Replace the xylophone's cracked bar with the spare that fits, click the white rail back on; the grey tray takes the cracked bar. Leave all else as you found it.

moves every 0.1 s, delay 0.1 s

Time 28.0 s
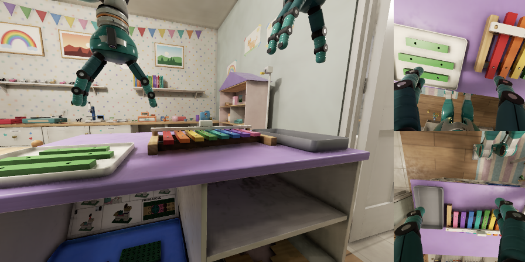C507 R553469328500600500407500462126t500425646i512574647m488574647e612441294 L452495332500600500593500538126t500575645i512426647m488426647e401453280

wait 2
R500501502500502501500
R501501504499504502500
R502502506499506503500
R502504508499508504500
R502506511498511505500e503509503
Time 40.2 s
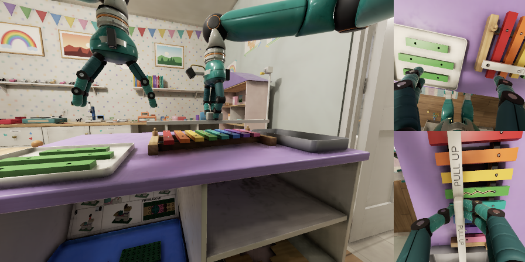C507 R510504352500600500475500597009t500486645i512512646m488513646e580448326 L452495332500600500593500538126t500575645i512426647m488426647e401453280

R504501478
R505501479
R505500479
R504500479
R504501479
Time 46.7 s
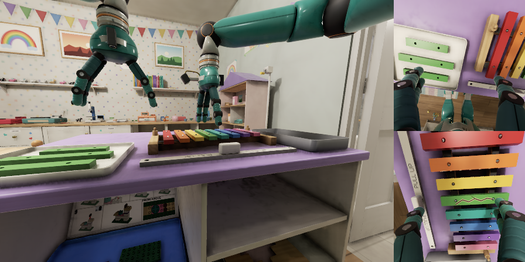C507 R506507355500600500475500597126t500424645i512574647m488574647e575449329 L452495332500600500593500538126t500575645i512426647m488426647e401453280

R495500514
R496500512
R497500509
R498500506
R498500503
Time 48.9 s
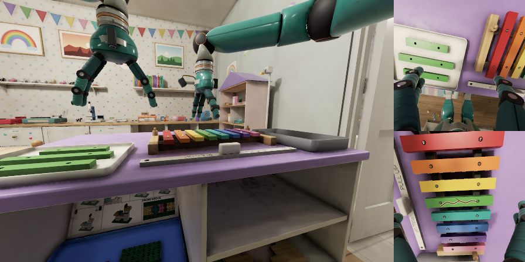C507 R503508364500600500474500597126t500398626i512602629m488601629e570450331 L452495332500600500593500538126t500575645i512426647m488426647e401453280

R501509499
R501509499500501500500
R500509500
R500509500
R500510499
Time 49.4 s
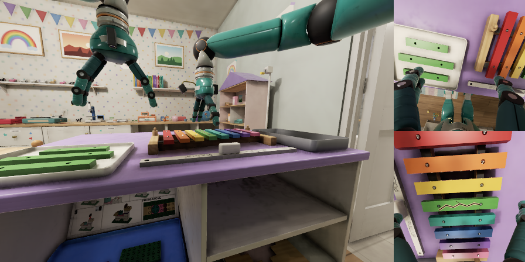C507 R503513364500600500475500597126t500398626i512602629m488603628e570452332 L452495332500600500593500538126t500575645i512426647m488426647e401453280

R501510499
R500510500
R500510501
R500509501e500500500
R500508500
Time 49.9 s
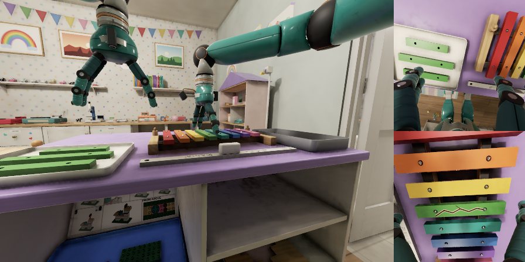C507 R503518364501600500475501597126t500398626i512602629m488603628e571455332 L452495332500600500593500538126t500575645i512426647m488426647e401453280

R500506500
R500504500
R500502500
hold
R500500500
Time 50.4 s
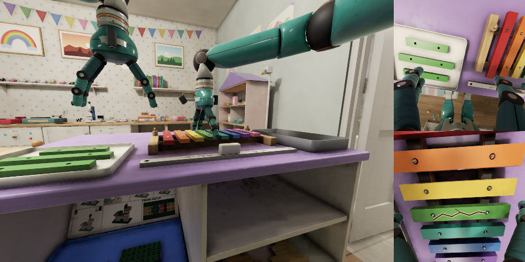C507 R503521363500600500475500597126t500398626i512602629m488603628e571455332 L452495332500600500593500538126t500575645i512426647m488426647e401453280

hold
Rt500504504i500495503m500495504
Rt500505504m500494504
Rt500505504
Rm500499500
Rt500504503i500497502m500498501
R500501500t500500501i500500499m500501500
Rt500503502i500498501m500497502
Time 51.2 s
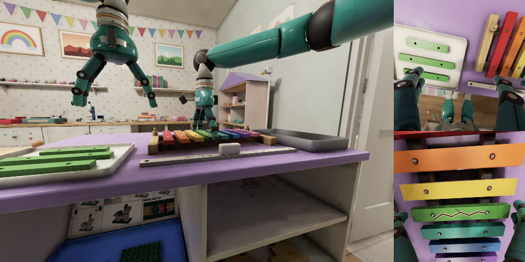C507 R503521364500600500475500597126t500404631i512596633m488597632e571455332 L452495332500600500593500538126t500575645i512426647m488426647e401453280

Rt500503502i500497501m500496502
Ri500498501m500498501
Rt500506504i500496503m500497502
Rt500503503i500496503m500496503
Rt500503503m500496503
Rt500497498i500501499
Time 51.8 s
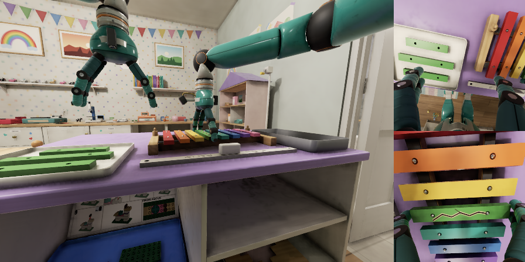C507 R503521364500600500475500597126t500409635i512591635m488592636e571455332 L452495332500600500593500538126t500575645i512426647m488426647e401453280

R500501500t500502501i500500499m500501499
Rt500506503i500497501m500499500
Rt500509505i500494503m500496502
Ri500494504m500494503
Rt500508505i500492505m500493504
R500501501
R500501501i500493504
R500501501t500509505
hold
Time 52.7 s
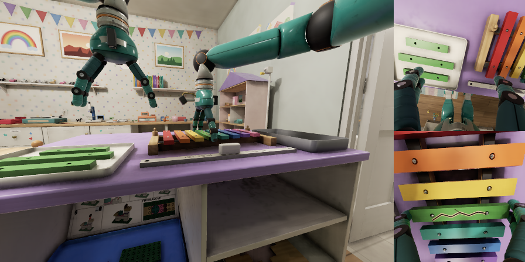C507 R503521364500600500475500597126t500410635i512590636m488590636e570455332 L452495332500600500593500538126t500575645i512426647m488426647e401453280

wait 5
R500500501
R500498500
R500496500
R500494500
R500494500
R500494500
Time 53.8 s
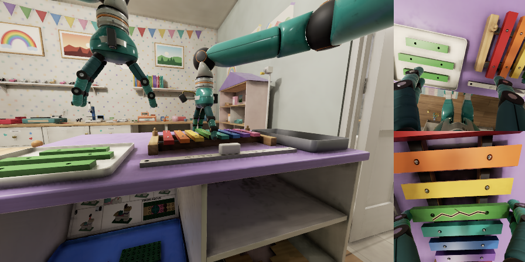C507 R503519364500600500475500597126t500410636i512590636m488590636e570455332 L452495332500600500593500538126t500575645i512426647m488426647e401453280

R500494500
R500495500
R500495500
R500495501
R500495501i500494503m500493503
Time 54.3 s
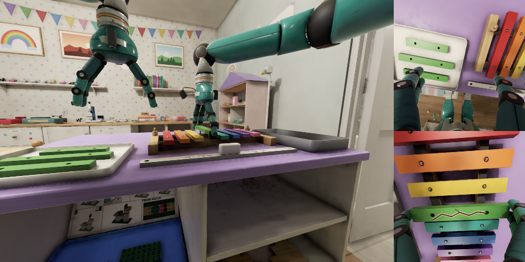C507 R503516364500600500475500597126t500410636i512590636m488590636e571454332 L452495332500600500593500538126t500575645i512426647m488426647e401453280

R500495500
R500495499
R500496499
hold
hold
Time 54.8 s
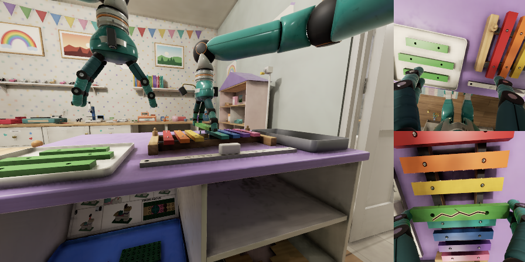C507 R503514364500600500475500597126t500410636i512590636m488590636e570453332 L452495332500600500593500538126t500575645i512426647m488426647e401453280

hold
R500498500
R501496500
R502493501
R504490501
R507488502t500508504m500493504
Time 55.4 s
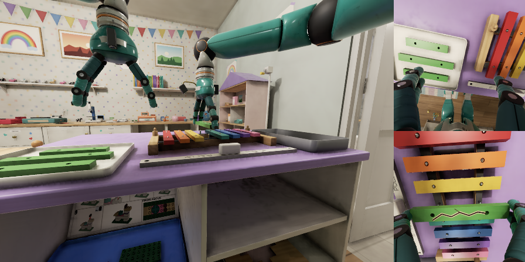C507 R504512364500600500475500597126t500410636i512590636m488590636e571452331 L452495332500600500593500538126t500575645i512426647m488426647e401453280

R511487503
R516490502
R521493502
R524497502
R525499502e519497491
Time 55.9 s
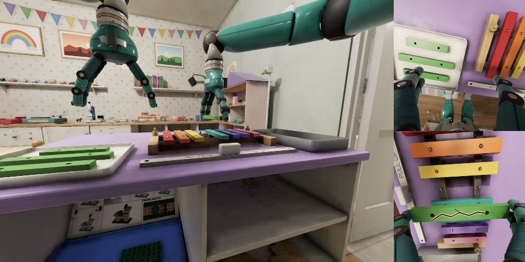C507 R512506365500600500475500597126t500410635i512590636m488590636e576451329 L452495332500600500593500538126t500575645i512426647m488426647e401453280

R527500502
R528499502
R528500502i500495503m500492505
R527500502
R526500502
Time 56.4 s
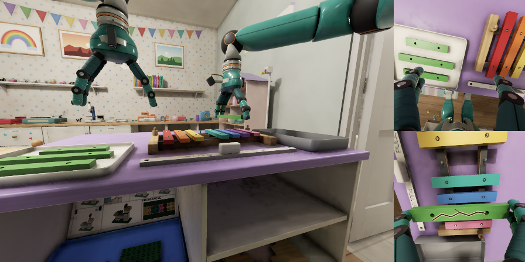C507 R526506366500600500475500597126t500410635i512590636m488590636e587450324 L452495332500600500593500538126t500575645i512426647m488426647e400453280

R526500502
R526500502
R526500501
R526500501
R526500502
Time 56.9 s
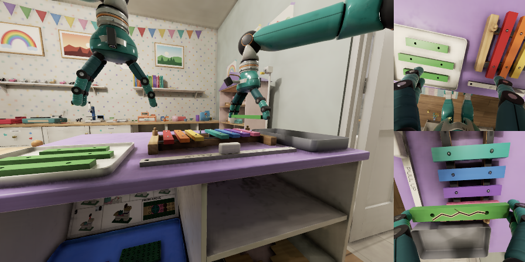C507 R541506367500600500475500597126t500410635i512590636m488590636e596451318 L452495332500600500593500538126t500575645i512426647m488426647e401453280

R527500502
R527500501
R526500501
R525500502
R526500502
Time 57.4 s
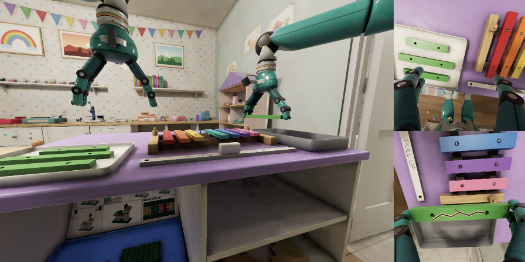C507 R556506368500600500475500597126t500410635i512590636m488590636e604452312 L452495332500600500593500538126t500575645i512426647m488426647e400453280

R527500502
R527500503
R527501503
R526502502
R525504502
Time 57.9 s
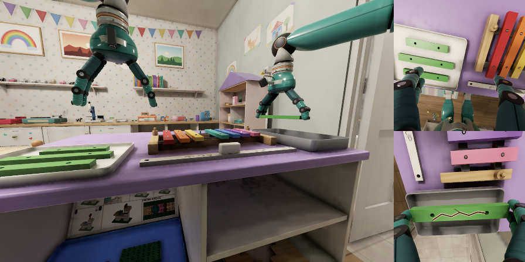C507 R570507369500600500475500597126t500410635i512590636m488590636e609453306 L452495332500600500593500538126t500575645i512426647m488426647e401453280

R521510502
R517517501
R511520501
R506522501
R501521500
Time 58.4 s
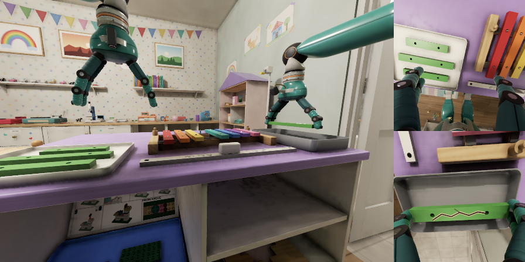C507 R580514370500600500475500597126t500410635i512590636m488590636e612453303 L452495332500600500593500538126t500575645i512426647m488426647e400453280

R499519500
R499516499
R500512499
R500508499
R499505499
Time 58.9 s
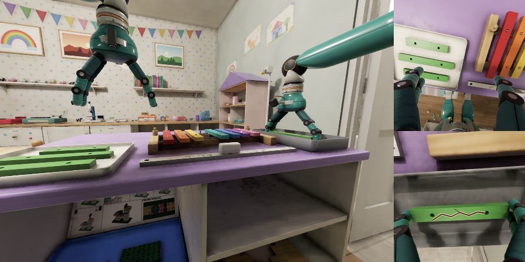C507 R580523369501600499475501597126t500410635i512590636m488590636e612455303 L452495332500600500593500538126t500575645i512426647m488426647e401453280

R499503500
R499502501
R500502500
R500502500
R500502500
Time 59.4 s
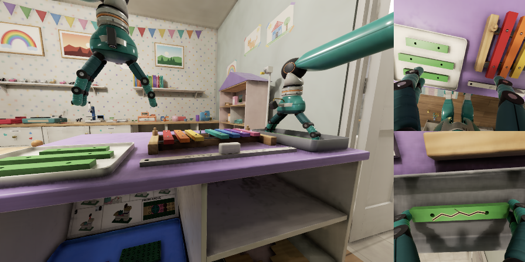C507 R579525369500600500475500597126t500410635i512590636m488590636e612455304 L452495332500600500593500538126t500575645i512426647m488426647e401453280

R500503500
R500503500
R500502500
R500501500
hold
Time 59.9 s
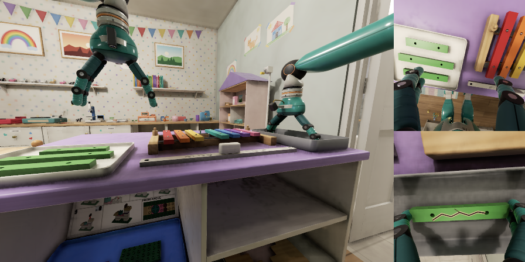C507 R579526369500600500475500597126t500410635i512590636m488590636e612455304 L452495332500600500593500538126t500575645i512426647m488426647e401453280

hold
Rt500504502i500498501m500496502
Rt500499500i500500501m500500501
Rt500498499i500502499m500502499
Rt500497498i500503498m500503498
Rt500496496i500505497m500504497
Rt500496496i500505497m500506496
Rt500496497i500505498m500505497
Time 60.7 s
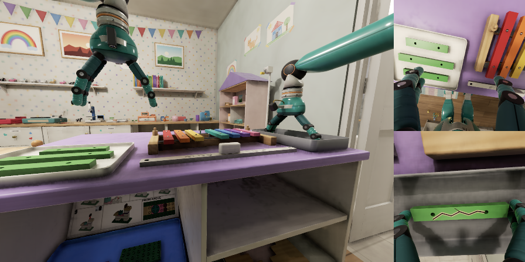C507 R579526369500600500475500597126t500407633i512593634m488593635e612455304 L452495332500600500593500538126t500575645i512426647m488426647e401453280

Rt500497498i500503498
hold
Rt500499499
Rt500499499
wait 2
R500499500 L499500499
R500496500 L497500498
R500491500 L493499497
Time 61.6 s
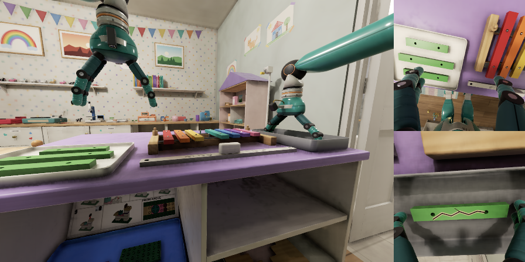C507 R579526369500600500475501597126t500402629i512597632m488598632e612455304 L452495332500600500593500538126t500575645i512426647m488426647e400453280

R500487499 L491499497
R500484499 L488499496
R500482500 L484499496
R500478501 L481498495
R499476500t500496497i500505497m500505497 L479498494
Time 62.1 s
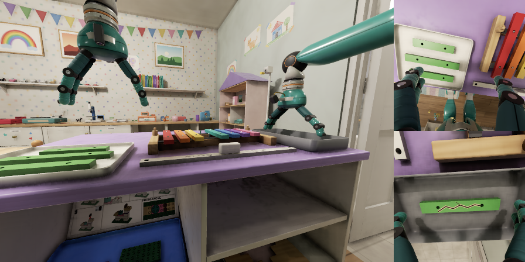C507 R579519369500600500475500597126t500402629i512597632m488598632e612454303 L446495330500600500593500538126t500575645i512426647m488426647e396453277

R495474498 L478498492
R490474496500499500500 L477499492
R480479493500496500500 L476498492
R470486490500493500500 L476497492
R466492490500491500500t500500499 L477498492
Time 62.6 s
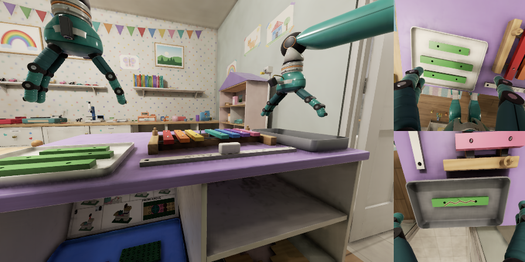C507 R575505368500600500473500596126t500398626i512602629m488603629e612453303 L434494326500600500593500538126t500575645i512426647m488426647e387454270

R465496491500490500500 L477499493
R465498490500489500500 L475498493
R466499489500488500500 L475497493
R466500488499489500500 L475497494
R465500488499489500500e487496512 L475498494
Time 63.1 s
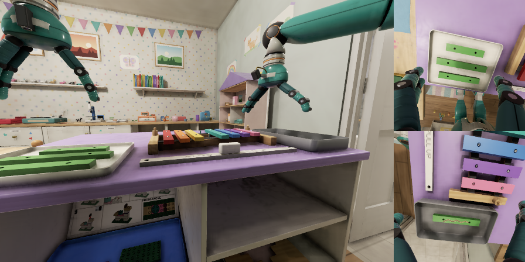C507 R556503362501600501454500589126t500399626i512603629m488603629e607453308 L420492322500600500593500538126t500575645i512426647m488426647e380454262

R465500488500489500500e487497512 L476499494
R466500488500489501500e487499512 L477498492
R467501487500489501500 L477498492
R466499487500489500500 L477499493
R465499487500489500500 L477499493
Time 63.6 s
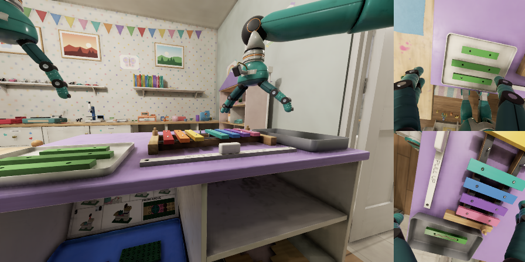C507 R537503355500600500437500578126t500399626i512602629m488603629e600452316 L407491318500600500593500537126t500575645i512426647m488426647e374454255

R465500488499489500500 L477499493
R465499489499489500500 L478498493
R465497490500489501500e476496514 L478497493e495495486
R466498490500489501500 L477498493e494496485
R467499489500489500500 L476498492
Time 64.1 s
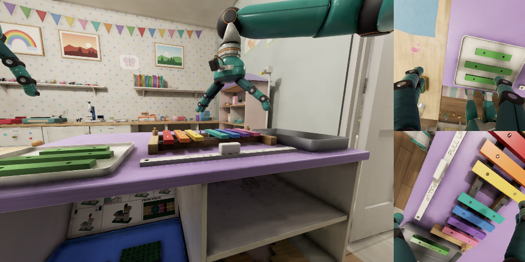C507 R518502349500600500422500563126t500399626i512602629m488603629e588451324 L395490314500600500593500537126t500575645i512426647m488426647e370454247

R467500488500489500500 L476499493
R466501487500488500500 L477498493
R466501487500488500500 L477497493
R466501486500489501500 L476497492
R467502484500489501500e472496506 L476497492
